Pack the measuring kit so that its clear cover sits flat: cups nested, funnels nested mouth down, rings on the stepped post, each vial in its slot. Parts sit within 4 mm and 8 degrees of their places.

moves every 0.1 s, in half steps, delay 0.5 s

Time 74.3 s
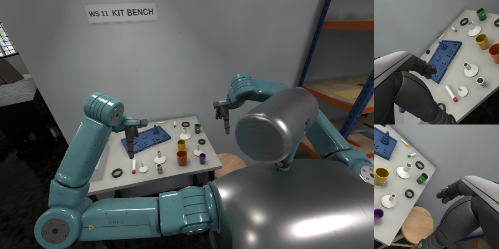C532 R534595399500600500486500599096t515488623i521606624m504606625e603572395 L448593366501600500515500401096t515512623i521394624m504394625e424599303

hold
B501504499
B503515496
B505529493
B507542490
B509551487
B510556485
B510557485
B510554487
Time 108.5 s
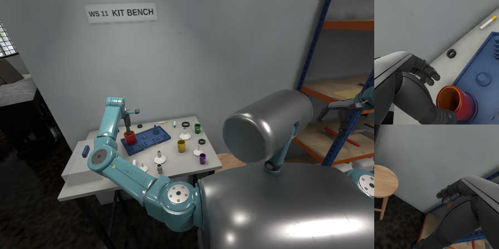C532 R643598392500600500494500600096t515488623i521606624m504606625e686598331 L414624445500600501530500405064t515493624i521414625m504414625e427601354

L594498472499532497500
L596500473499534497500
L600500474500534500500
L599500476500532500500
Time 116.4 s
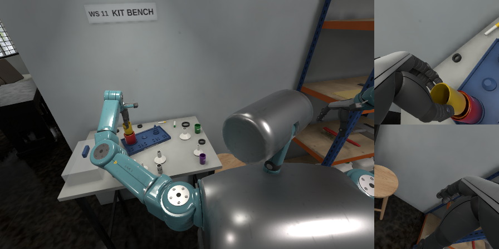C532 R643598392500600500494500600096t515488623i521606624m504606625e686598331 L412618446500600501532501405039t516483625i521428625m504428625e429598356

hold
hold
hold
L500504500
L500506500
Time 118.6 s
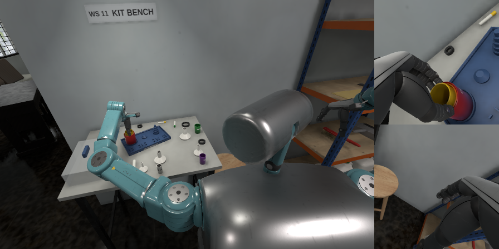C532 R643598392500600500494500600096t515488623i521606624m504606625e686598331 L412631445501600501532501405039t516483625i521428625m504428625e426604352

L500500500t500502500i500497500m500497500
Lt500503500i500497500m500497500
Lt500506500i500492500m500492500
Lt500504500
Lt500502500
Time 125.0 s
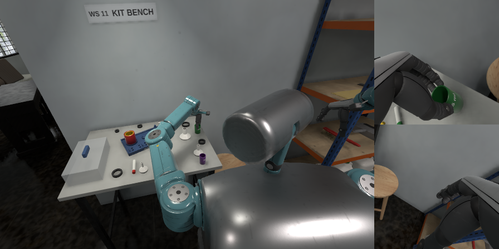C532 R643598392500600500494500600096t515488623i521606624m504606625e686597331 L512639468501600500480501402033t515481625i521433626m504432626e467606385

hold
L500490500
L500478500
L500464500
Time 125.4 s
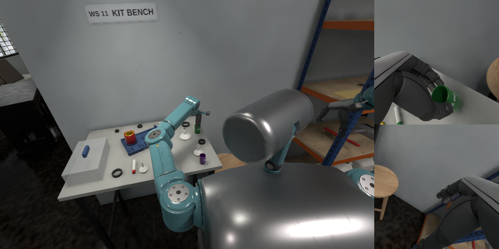C532 R643598392500600500494500600096t515488623i521606624m504606625e686597331 L512639468501600500480501402032t515479625i522433626m504432626e467606385

L500454500
L500446500
L498444499
L492442499499498502500
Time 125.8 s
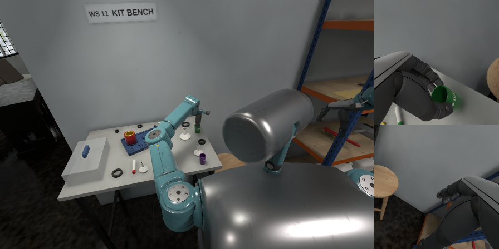C532 R643598392500600500494500600096t515488623i521606624m504606625e686597331 L512637468501600500480501402031t515479625i521433625m503432626e467605385

L484442498
L464452492500494500500
L439468485500490500500
L418484479500488500500e436496476
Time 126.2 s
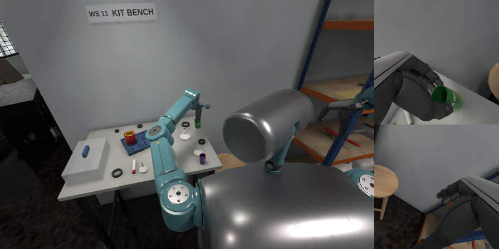C532 R643598392500600500494500600096t515488623i521606624m504606625e686597331 L512627468501600500480501402031t515479625i521433625m503432626e469600385

L406496476500486500500
L402500476500484500500
L399500477500484500500
L400500476500486500500
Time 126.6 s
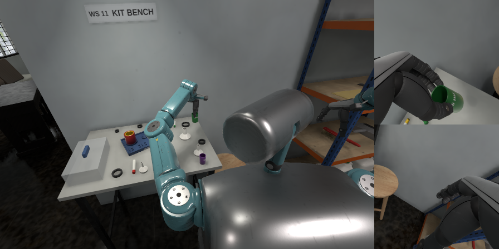C532 R643598392500600500494500600096t515488623i521606624m504606625e686597331 L504617466501600500485500401031t515479625i521433625m503432626e466595384

L399502477500486500500e444504462
L401502478500486500500
L401500478500484500500
L402500476498484499500
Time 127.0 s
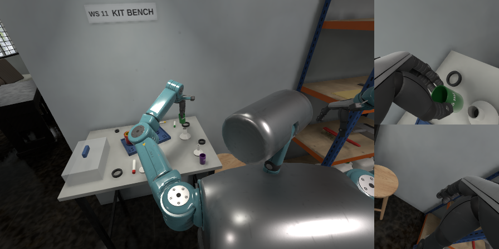C532 R643598392500600500494500600096t515488623i521606624m504606625e686598331 L483616461501600501496501400031t515479625i521433625m503432626e451596377

L402500475500484500500
L402500476500486500500
L403500479499486502500e474496468
L404500482499484502500
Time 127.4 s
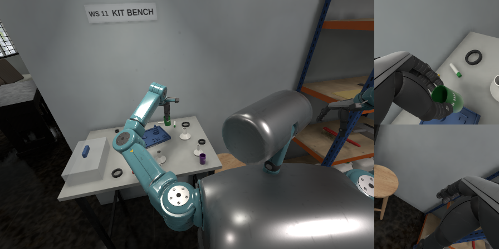C532 R643598392500600500494500600096t515488623i521606624m504606625e686598332 L462616457501600501507501400031t515479625i521433625m503432626e440597369

L404498482500484500500
L406500482500486500500
L413498481500488500500
L428502481502488501500
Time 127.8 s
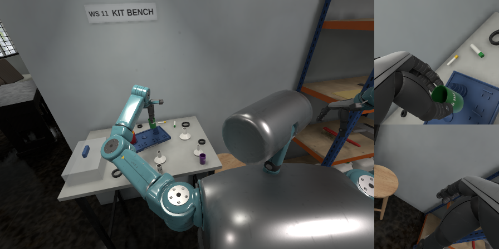C532 R643598392500600500494500600096t515488623i521606624m504606625e686598331 L441616452501600501517501402031t515479625i521433625m503432626e433598362

L446508484502490501500
L467516491
L486518496499498502500
L496512498
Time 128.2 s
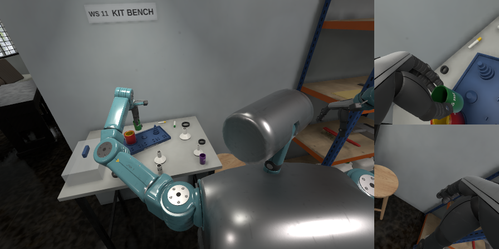C532 R643598392500600500494500600096t515488623i521606624m504606625e686597331 L421616448501600501528501404031t515479625i521433625m503432626e430597358

L498504499
hold
hold
L502502501
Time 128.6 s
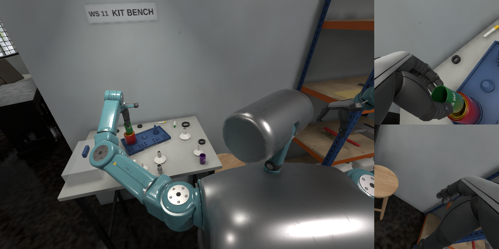C532 R643598392500600500494500600096t515488623i521606624m504606625e686597331 L413619445500600502532501405031t515479625i521433625m503432626e429599355

L502504501499500502500
L500504500498500504500t499491498i500506499m501505498
L498504499498500504500
hold
hold
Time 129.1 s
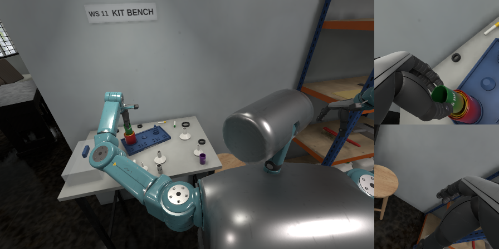C532 R643598392500600500494500600096t515488623i521606624m504606625e686597331 L413619445500600501532501405031t515479625i521433625m503432626e428599355

hold
L502502501t501490499i500505499m500504499
L503504499
L503508499
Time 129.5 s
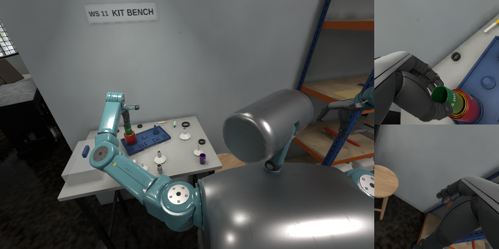C532 R643598392500600500494500600096t515488623i521606624m504606625e686597331 L412620445498600501532501405031t514479624i521433626m504432625e428599355

L500510500
L499512502
L500516500
L501520498
L501524498t502490498e493504491
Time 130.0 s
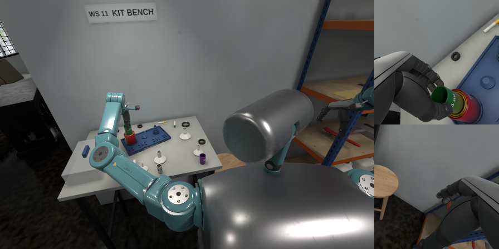C532 R643598392500600500494500600096t515488623i521606624m504606625e686597331 L413621445498600501532501405031t515479625i522433626m504432626e428600355

L500526500
L500522500
L502518501
L502512501
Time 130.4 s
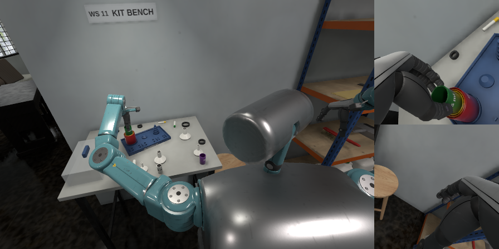C532 R643598392500600500494500600096t515488623i521606624m504606625e686597331 L413624445498600501532501405031t515479625i522433626m504432626e428601354

hold
L500502500
hold
hold
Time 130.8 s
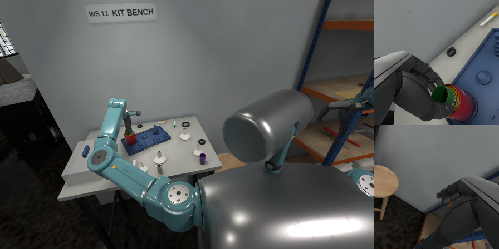C532 R643598392500600500494500600096t515488623i521606624m504606625e686597331 L413629445498600501532501405031t516479625i522433626m504432626e427603353

L498500499
L497500501
hold
Lt500493499i499504499m500503499
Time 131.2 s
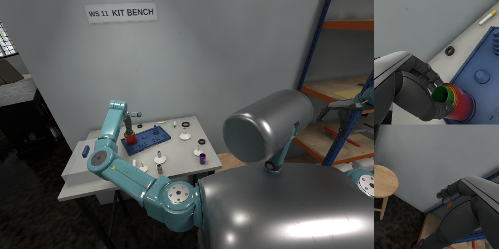C532 R643598392500600500494500600096t515488623i521606624m504606625e686597331 L413630445498600501532501405031t516479625i522433626m504432626e427603353

Lt500498500i500501500m500501500
Lt500501500i500499500m500499500
Lt500501500i500499500
Lt500502500i500498500m500498500
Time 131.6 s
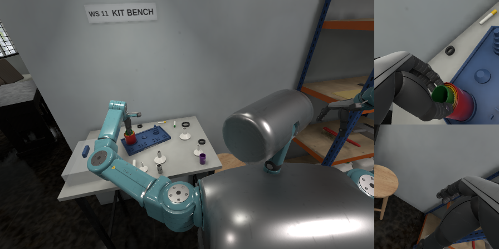C532 R643598392500600500494500600096t515488623i521606624m504606625e686597331 L413630445498600501532501405031t516479625i522433626m504432626e427603353

Lt500502500i500497500m500497500
Lt500505500i500493500m500493500
Lt500505500i500491500m500492500
Lt500502500
Lm500497499
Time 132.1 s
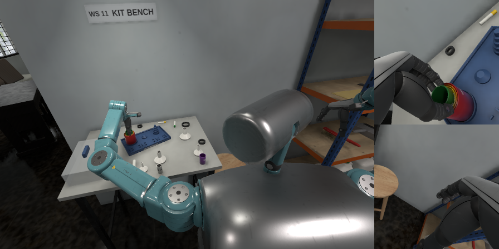C532 R643598392500600500494500600096t515488623i521606624m504606625e686597331 L413630445498600501532501405035t516481625i522431626m504431626e427603353

hold
hold
hold
hold
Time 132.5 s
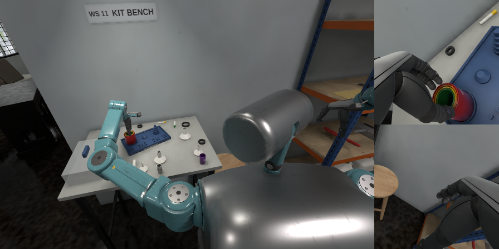C532 R643598392500600500494500600096t515488623i521606624m504606625e686597331 L413630445498600501532501405048t515486625i522422626m504423626e427603353

L498488499
L501476498499502497500
L511462494500506496500
L526458489502510496500
L548472479501520498500
L570490468498532499500
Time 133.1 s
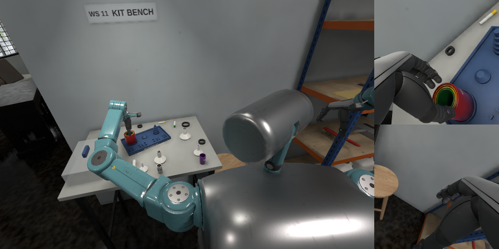C532 R643598392500600500494500600096t515488623i521606624m504606625e686597331 L412629445498600501532501405048t516485625i522421626m504422625e427603353

L581498462498538499500
L586500460500538500500
L586502460500538500500
L587502463499538497500e490500478
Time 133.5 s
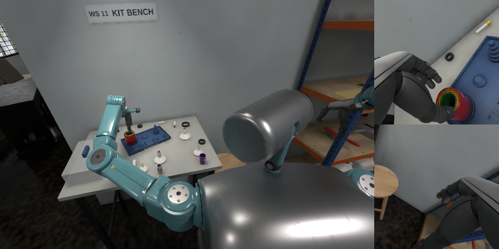C532 R643598392500600500494500600096t515488623i521606624m504606625e686597331 L418622443500600501524501403048t516485625i522421626m504422625e426601352

L587502463499538497500
L588502461498538499500
L586502460498538499500
L584500464499540497500
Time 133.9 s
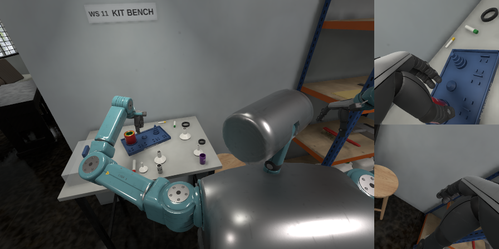C532 R643598392500600500494500600096t515488623i521606624m504606625e686597331 L436622434499600501497501400048t516485625i522421626m504422625e423603345

L584500464499540497500
L584500464498538499500
L585498462498538499500
L587500463498538499500e508496516
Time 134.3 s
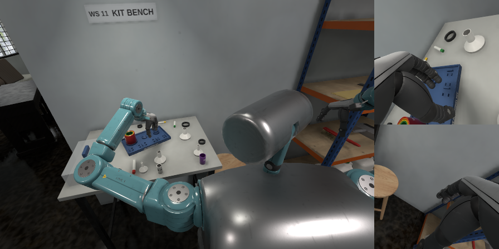C532 R643598392500600500494500600096t515488623i521606624m504606625e686598331 L454622426500600501469500405048t516485625i522421626m504422625e421603343

L586500464500538500500
L584498464501538498500
L584500464499538497500
L584500464498538499500
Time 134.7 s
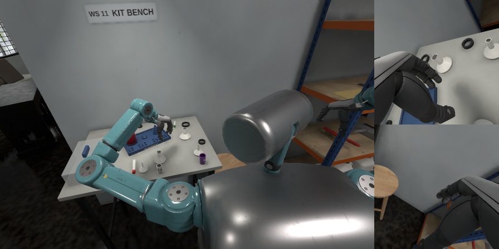C532 R643598392500600500494500600096t515488623i521606624m504606625e686598331 L473622418500600500443500418048t516485625i522421626m504422625e422604345

L587500463500538500500
L585500462500536500500
L575506464498532499500e527500539
L563514474498528499500
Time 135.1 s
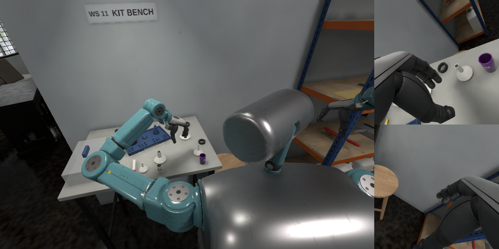C532 R643598392500600500494500600096t515488623i521606624m504606625e686597331 L491622410500600500423500437048t516485625i522421626m504422625e425604350

L541528485501518498500
L523538492501510498500
L508542497
L502538501
